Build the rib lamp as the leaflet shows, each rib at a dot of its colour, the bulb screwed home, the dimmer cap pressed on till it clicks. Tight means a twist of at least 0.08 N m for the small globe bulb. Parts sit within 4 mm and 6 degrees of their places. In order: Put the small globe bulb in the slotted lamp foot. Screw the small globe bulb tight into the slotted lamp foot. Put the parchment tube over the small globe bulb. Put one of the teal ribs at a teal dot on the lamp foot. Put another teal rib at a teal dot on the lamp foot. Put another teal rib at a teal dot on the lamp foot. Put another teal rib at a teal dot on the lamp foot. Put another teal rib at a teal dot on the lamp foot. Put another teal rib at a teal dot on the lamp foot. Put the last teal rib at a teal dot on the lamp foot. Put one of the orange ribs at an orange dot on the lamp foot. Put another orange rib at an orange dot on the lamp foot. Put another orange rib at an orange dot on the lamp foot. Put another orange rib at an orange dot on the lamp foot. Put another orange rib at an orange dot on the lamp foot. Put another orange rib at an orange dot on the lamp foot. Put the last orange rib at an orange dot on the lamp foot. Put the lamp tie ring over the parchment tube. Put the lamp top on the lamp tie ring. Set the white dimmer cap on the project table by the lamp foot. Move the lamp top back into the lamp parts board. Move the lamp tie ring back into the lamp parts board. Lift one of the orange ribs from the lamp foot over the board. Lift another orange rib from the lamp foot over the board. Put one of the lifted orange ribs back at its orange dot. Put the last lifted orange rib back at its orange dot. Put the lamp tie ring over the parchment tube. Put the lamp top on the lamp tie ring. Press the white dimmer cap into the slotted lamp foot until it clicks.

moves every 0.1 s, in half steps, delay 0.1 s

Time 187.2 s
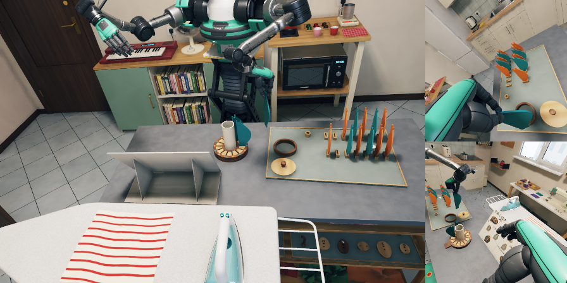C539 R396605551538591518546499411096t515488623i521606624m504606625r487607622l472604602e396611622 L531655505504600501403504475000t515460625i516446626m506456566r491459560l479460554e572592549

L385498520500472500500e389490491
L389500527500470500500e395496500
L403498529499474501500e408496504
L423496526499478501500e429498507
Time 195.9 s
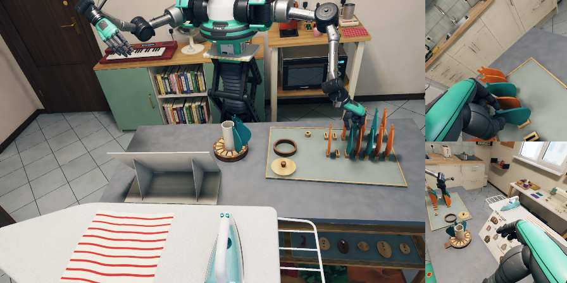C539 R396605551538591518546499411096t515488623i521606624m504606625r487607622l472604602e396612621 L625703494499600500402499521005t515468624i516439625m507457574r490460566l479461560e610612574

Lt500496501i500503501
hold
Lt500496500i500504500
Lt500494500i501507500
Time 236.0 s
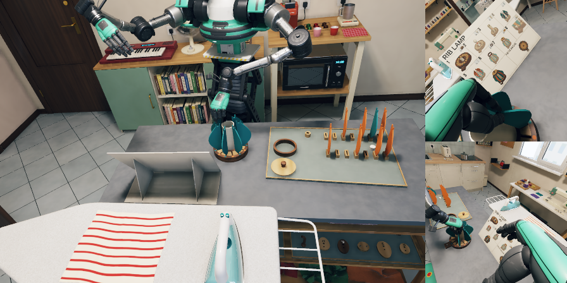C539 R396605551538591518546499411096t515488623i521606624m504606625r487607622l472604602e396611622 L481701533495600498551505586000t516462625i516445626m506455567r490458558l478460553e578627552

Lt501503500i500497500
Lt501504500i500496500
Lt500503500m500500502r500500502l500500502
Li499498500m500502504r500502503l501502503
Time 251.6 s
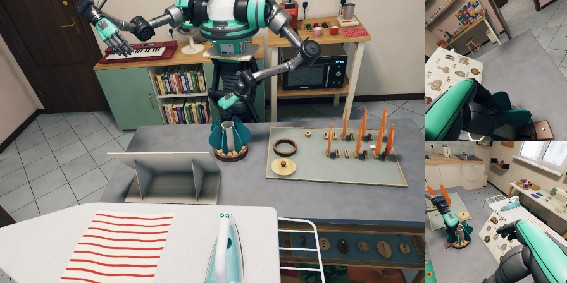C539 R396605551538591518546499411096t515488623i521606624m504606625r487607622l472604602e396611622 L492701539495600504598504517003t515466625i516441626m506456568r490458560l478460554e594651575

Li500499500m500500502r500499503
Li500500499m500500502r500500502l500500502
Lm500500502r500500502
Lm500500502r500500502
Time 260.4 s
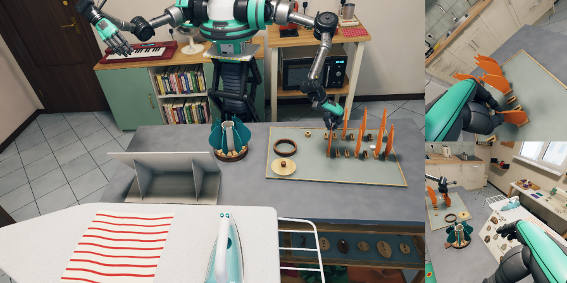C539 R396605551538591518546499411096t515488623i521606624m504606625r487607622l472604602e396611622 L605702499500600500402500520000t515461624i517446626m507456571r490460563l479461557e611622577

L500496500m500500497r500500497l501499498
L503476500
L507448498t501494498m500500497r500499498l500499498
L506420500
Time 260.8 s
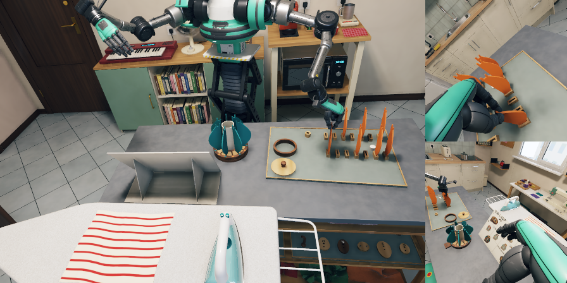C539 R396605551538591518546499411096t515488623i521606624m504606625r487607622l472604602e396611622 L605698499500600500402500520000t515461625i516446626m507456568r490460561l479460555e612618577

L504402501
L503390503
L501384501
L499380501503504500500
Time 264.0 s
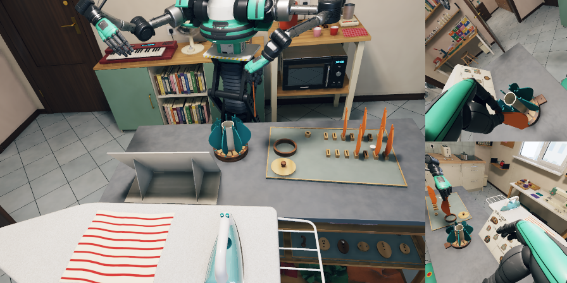C539 R396605551538591518546499411096t515488623i521606624m504606625r487607622l472604602e396611622 L522656530496600500600504491000t515461625i516446626m507456567r490459560l479460554e614606579

L392496541500536503500
L408496536500526503500
L427498530501518501500
L459498517
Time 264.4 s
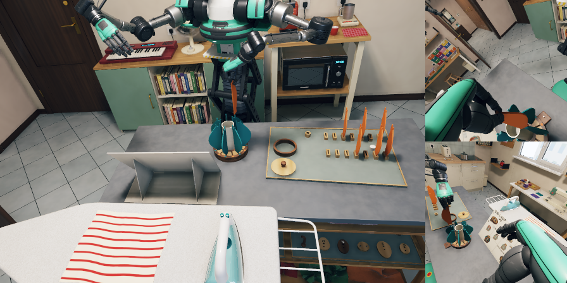C539 R396605551538591518546499411096t515488623i521606624m504606625r487607622l472604602e396611622 L500655538495600502594505467000t515461625i516446626m507456567r490459560l479460554e598622562

L485500507499502501500
hold
hold
hold
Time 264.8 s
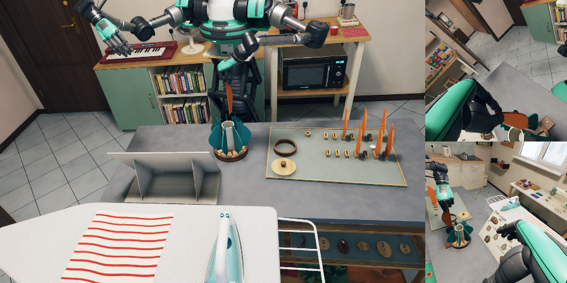C539 R396605551538591518546499411096t515488623i521606624m504606625r487607622l472604602e396611622 L498655539495600502594506466000t515461625i516446626m507456567r490459560l479460554e596623562

hold
L500516500501496499500
L501540499504492498500e504500504
L501570499504490498500
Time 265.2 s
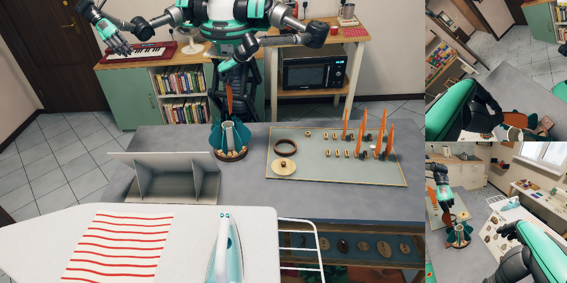C539 R396605551538591518546499411096t515488623i521606624m504606625r487607622l472604602e396611622 L498659539495600503595505468000t515461625i516446626m507456567r490459560l479460554e597624562

L501592499504490498500
L501606501
L499606501500496500500
L499600501
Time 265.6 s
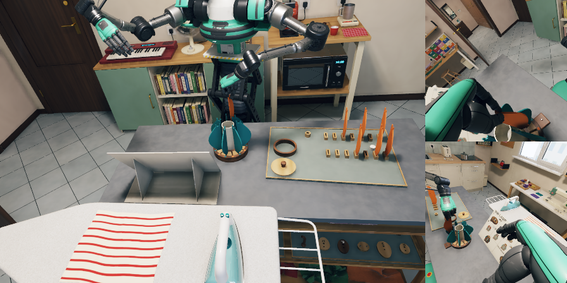C539 R396605551538591518546499411096t515488623i521606624m504606625r487607622l472604602e396611622 L498680538496600505596505473000t515461625i516446626m507456567r490459560l479460554e597628564

L500590500
L501566501
L501542501
L500520500
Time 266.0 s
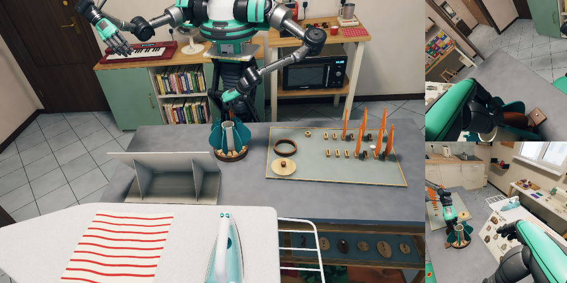C539 R396605551538591518546499411096t515488623i521606624m504606625r487607622l472604602e396611622 L498693538496600504596505473000t515461625i516446626m507456567r490459560l479460554e596633565

hold
hold
hold
L499498501499502501500
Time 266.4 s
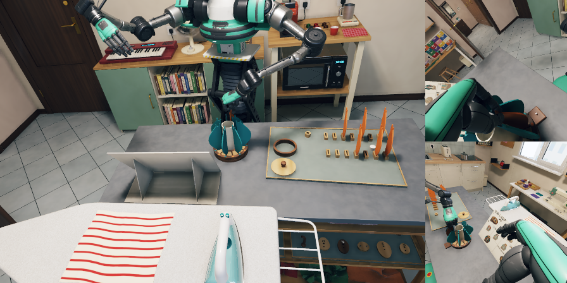C539 R396605551538591518546499411096t515488623i521606624m504606625r487607622l472604602e396611622 L498695538496600504596505473000t515461625i516446626m507456567r490459560l479460554e595634565

L499500501
L499504501
L500510500
L500512500
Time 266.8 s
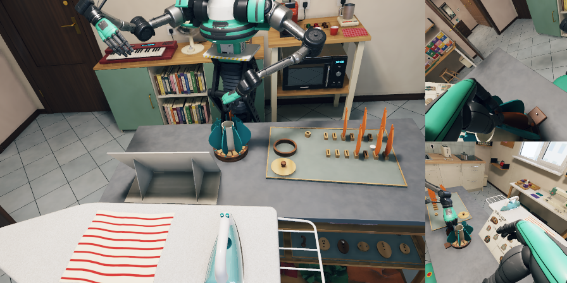C539 R396605551538591518546499411096t515488623i521606624m504606625r487607622l472604602e396611622 L498696539496600504596505472000t515461625i516446626m507456567r490459560l479460554e595634565

L500514500
hold
hold
hold
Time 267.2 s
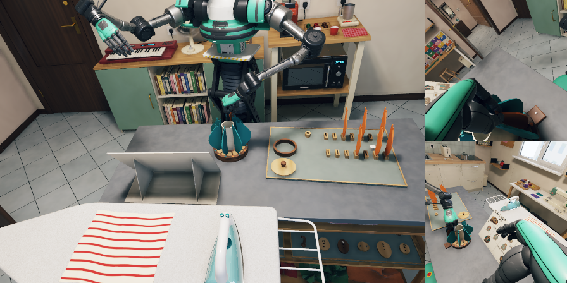C539 R396605551538591518546499411096t515488623i521606624m504606625r487607622l472604602e396611622 L498698538496600504596505472000t515461625i516446626m507456567r490459560l479460554e595635565

L500504500
L501508499501500501500t501495498i501505498r500499499
L501508501t500498500i500502500r500500499
Lt500501500i500499500r500501500
Lt500501500i500499500r500500501
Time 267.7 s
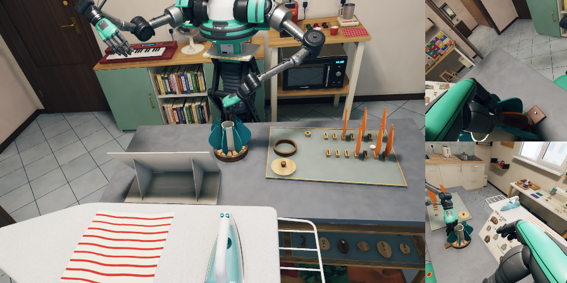C539 R396605551538591518546499411096t515488623i521606624m504606625r487607622l472604602e396611622 L498699538495600504596506473000t515461625i516446626m507456567r490459559l479460554e595635565

Lt500502500i500498500
Lt500502500i499497500
Lt500504500i499495500m500500501r500500501l500500501
Lt500503500m500500502r500500502l500501503
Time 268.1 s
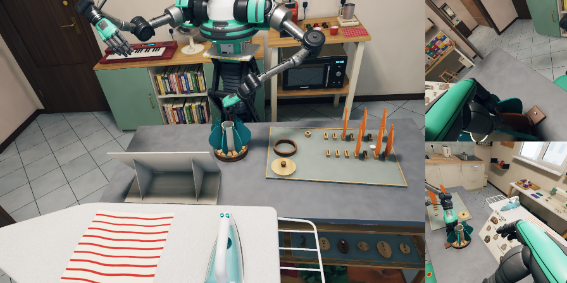C539 R396605551538591518546499411096t515488623i521606624m504606625r487607622l472604602e396611622 L498699539495600504596506473000t515464625i516443626m507456567r491459560l479460554e595635565

Li500498500m500499504r499500503l500501504
Lm500499504r499500503l500501504
hold
Lm500500502r500500502l500500502
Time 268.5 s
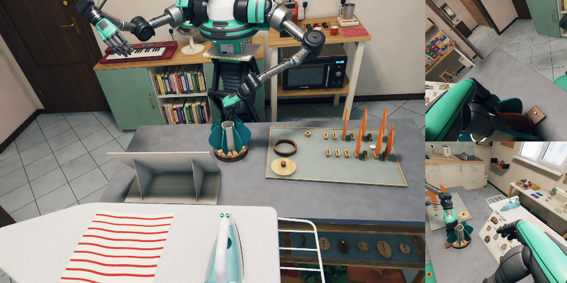C539 R396605551538591518546499411096t515488623i521606624m504606625r487607622l472604602e396611622 L498699539495600504596506473003t515466625i516440626m507456571r490459563l478461558e595635565

Lm500500502
Li500500499
Lr500501501
L500496500m500501501
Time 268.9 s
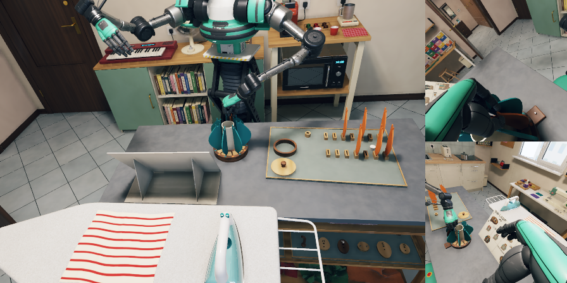C539 R396605551538591518546499411096t515488623i521606624m504606625r487607622l472604602e396611622 L498699539495600504596506473003t515466625i516441626m507456573r490459565l478461559e595635565

L503474506
L510452510500496500500
L538452512500476500500
L571468512500454500500
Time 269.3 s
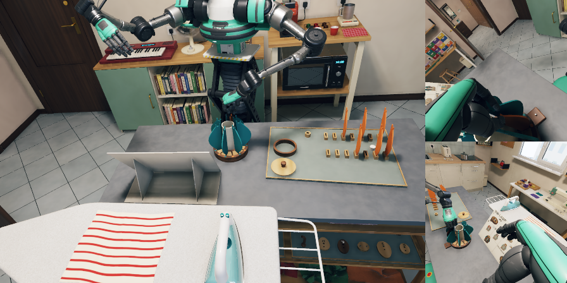C539 R396605551538591518546499411096t515488623i521606624m504606625r487607622l472604602e396611622 L500693540495600504597506475003t515466625i516441625m507456574r490460566l478461559e600630567

L598486513500434497500
L611496514501426499500
L611502511501424499500
L605500506501428499500e536396570
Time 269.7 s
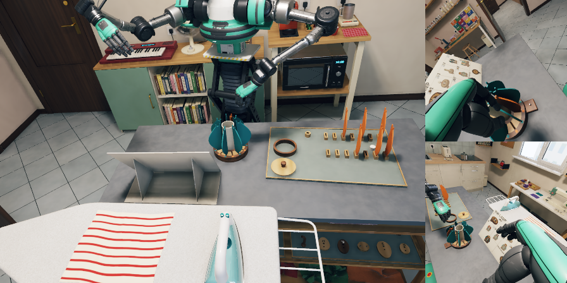C539 R396605551538591518546499411096t515488623i521606624m504606625r487607622l472604602e396611622 L520691542495600501598505521003t515466625i516441625m507456574r490460566l478461559e615606581

L599500500501430499500e530432576
L599498495500428500500e529462586
L603500493501424499500t500502499i499498500e526474586
L610502489501420499500e522490587
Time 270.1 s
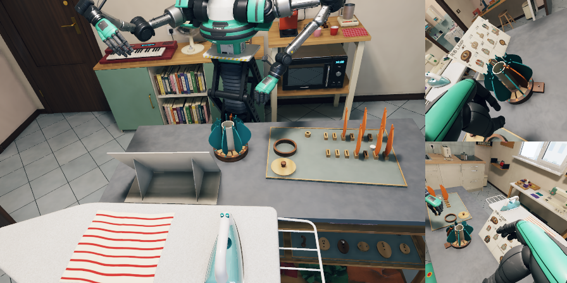C539 R396605551538591518545499411096t515488623i521606624m504606625r487607622l472604602e396611622 L538691542496600498579504561003t515466625i516441625m507456574r490460566l478461559e619596593

L613502486501418499500t500501500e518502586
L614502484501418499500i500499500e512508578
L614502484503418497500e507510565
L616502483503418497500e504516554
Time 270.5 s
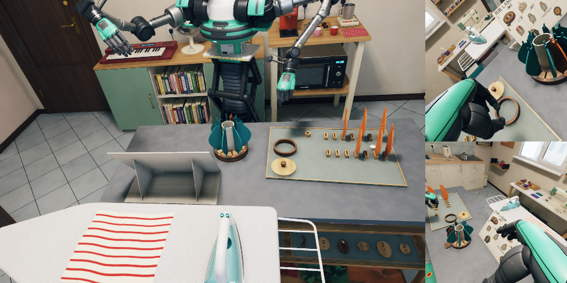C539 R396605551538591518546499411096t515488623i521606624m504606625r487607622l472604602e396611622 L562691540497600497534504594005t515468624i515439625m507456574r490460566l478461559e623595611

L617502481503418497500
L618502480503418497500
L618502477504418496500
L617502473506416497500
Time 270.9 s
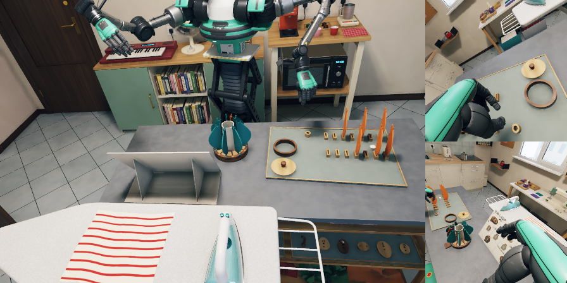C539 R396605551538591518546499411096t515488623i521606624m504606625r487607622l472604602e396611622 L588691537499600497470502595005t515467625i516439625m507456574r490460566l478461559e624599620

L614502470504418498500
L615500469503418497500e502524469
L612500466503420497500e500526456
L609500463504424498500e499524449
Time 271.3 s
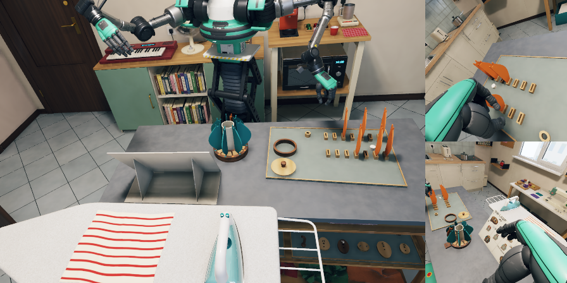C539 R396605551538591518546499411096t515488623i521606624m504606625r487607622l472604602e396611622 L609691532499600499427501568005t515467625i516439625m507456574r490460566l478461559e624602617

L594500465504434498500e496518444
L571498471503448497500e494516451
L545496482501466499500
hold
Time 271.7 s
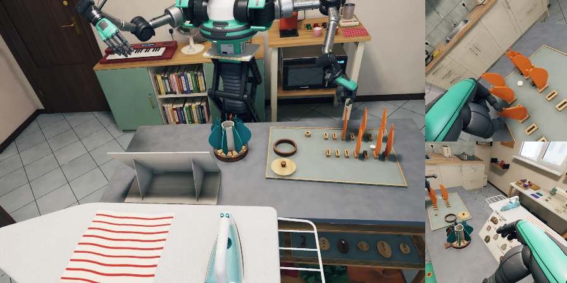C539 R396605551538591518546499411096t515488623i521606624m504606625r487607622l472604602e396612622 L629691526500600500403500525005t515467625i516439625m507456574r490460566l478461559e624606607

hold
hold
hold
L504522498501498499500
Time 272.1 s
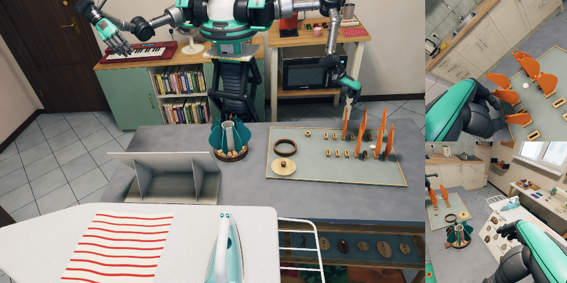C539 R396605551538591518546499411096t515488623i521606624m504606625r487607622l472604602e396611622 L630691526500600500402500521005t515467625i516439625m507456574r490460566l478461559e624606606

L508544500500496497500
L506556500
L501550501
L501532501
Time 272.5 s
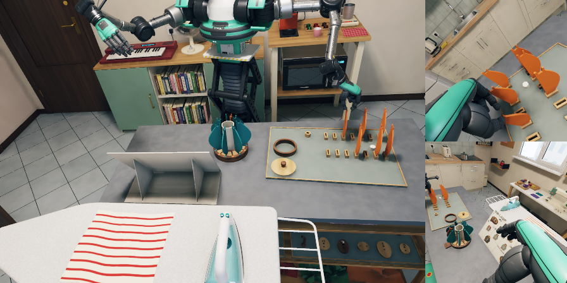C539 R396605551538591518546499411096t515488623i521606624m504606625r487607622l472604602e396612622 L631700525501600500402501520005t515467625i516439625m507456574r490460566l478461559e623607601

hold
hold
L499498501t500496500i500501501
Lt500494500i500504501
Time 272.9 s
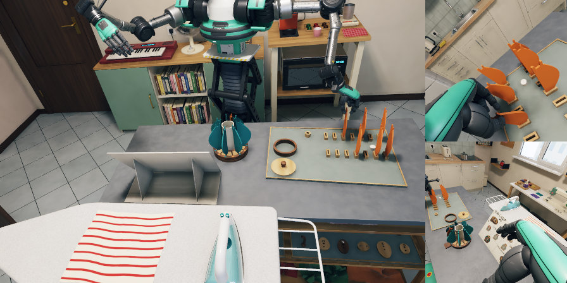C539 R396605551538591518546499411096t515488623i521606624m504606625r487607622l472604602e396612622 L632703525501600500402501520005t515467625i516439625m507456574r490460566l478461559e622607600

hold
Lt500494500i501507500
Lt500495500i501508499
Lt501498499i501505499
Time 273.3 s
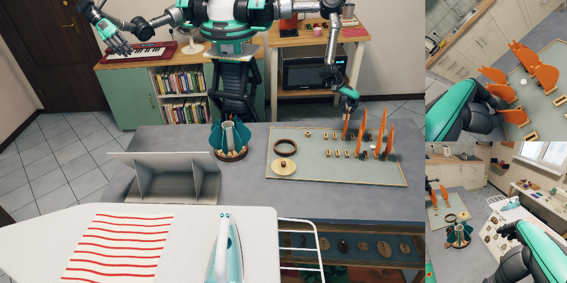C539 R396605551538591518546499411096t515488623i521606624m504606625r487607622l472604602e396611622 L631703526501600500402501520000t515461625i516443626m507457574r490460566l478461559e622607600

Lt501494497i501508497m500500499r500500499l501500499
Lt501493497m500500497r500500497l501500497
Lt501491498
Lt500493498m500500497r500500497
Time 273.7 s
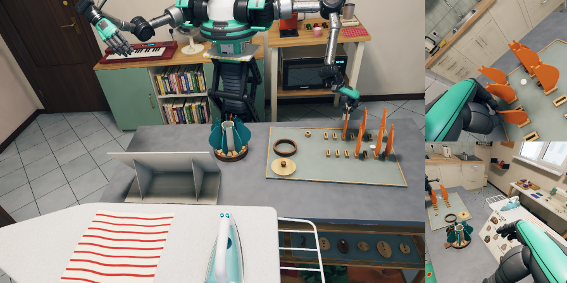C539 R396605551538591518546499411096t515488623i521606624m504606625r487607622l472604602e396612622 L631703526501600500402501520000t515461624i516446626m507456572r490460564l479461558e622607600

Lm500500497r500500497l500500498
hold
Lt501493498m500500497r500499498l500499498
L500496500
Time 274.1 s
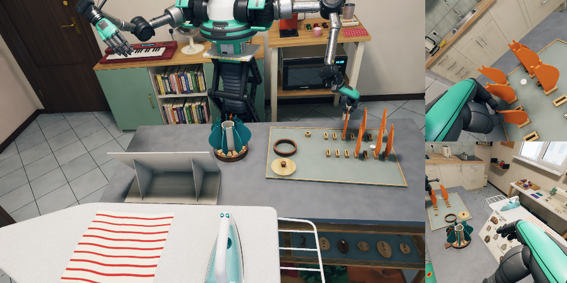C539 R396605551538591518546499411096t515488623i521606624m504606625r487607622l472604602e396611622 L631703526501600500402501520000t515460624i516445626m507456568r490460561l479460555e622607600

L504476498
L508452497m500500499r500499499l500500499
L507424498
L503406500e508494546
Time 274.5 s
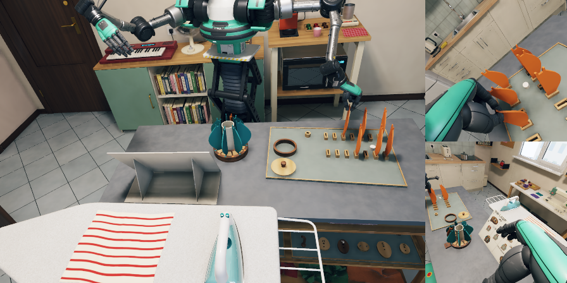C539 R396605551538591518546499411096t515488623i521606624m504606625r487607622l472604602e396611622 L632694525501600500402501520000t515460624i516445626m507456567r490459560l478460554e623606604

L500392500e507496545
L499388499e505496541
L499386499500502500500
L493390499500508500500
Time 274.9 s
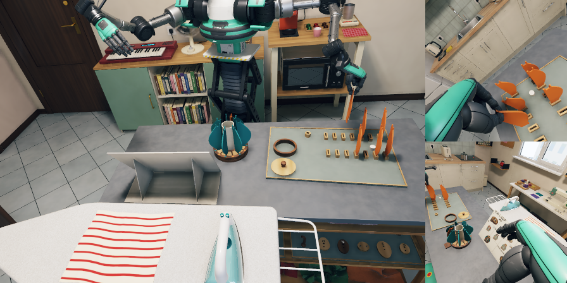C539 R396605551538591518546499411096t515488623i521606624m504606625r487607622l472604602e396611622 L632671525501600500402501520000t515460624i516445626m507456567r490459559l478460554e624605613

L472408501500526500500
L451434503501546501500
L436464503500560500500
L431486503500566500500e498504540
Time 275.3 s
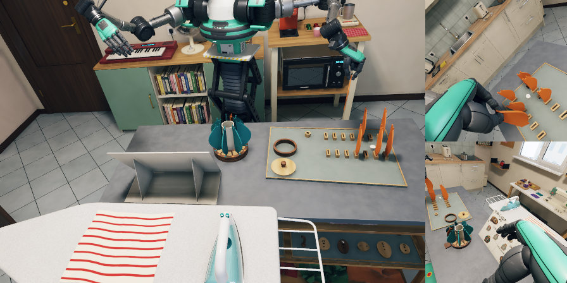C539 R396605551538591518546499411096t515488623i521606624m504606625r487607622l472604602e396611622 L626657525501600500409501541000t515460624i516445626m507456567r490459559l478460554e624603618

L429498505500568500500
L429500505499568501500
L431500503499566501500
L431500503499566501500e497502530
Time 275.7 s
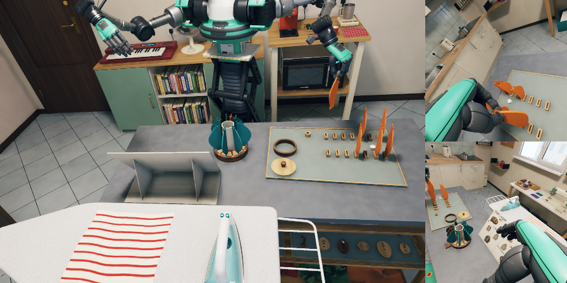C539 R396605551538591518546499411096t515488623i521606624m504606625r487607622l472604602e396611622 L610656526501600499443502582000t515460624i516445626m507456567r490459559l478460554e624603628

L429500505499568501500e496506524
L429500505499568501500e498508517
L432498505499566501500e499500510
L431498503499566501500e500502500
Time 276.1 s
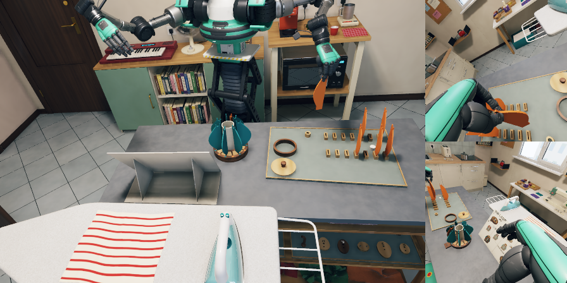C539 R396605551538591518546499411096t515488623i521606624m504606625r487607622l472604602e396611622 L595656526501600498487502599000t515460624i516445626m507456567r490459559l478460554e623604631

L431500503500566503500e503506494
L431500503500568503500e502510480
L432498502499568501500e504510473
L432498502499566501500e505514466
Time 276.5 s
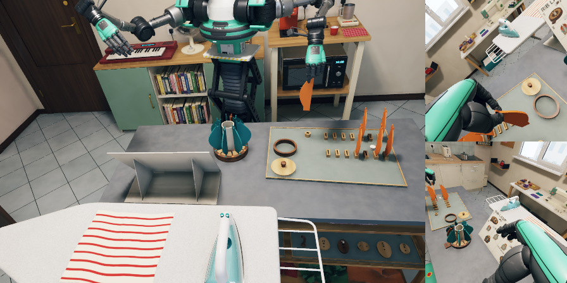C539 R396605551538591518546499411096t515488623i521606624m504606625r487607622l472604602e396611622 L581656527500600498534502594000t515460624i516445626m507456567r490459559l478460554e624605628

L431500503500566503500
L432498505500568503500
L432500505499568501500
L432498502499566501500
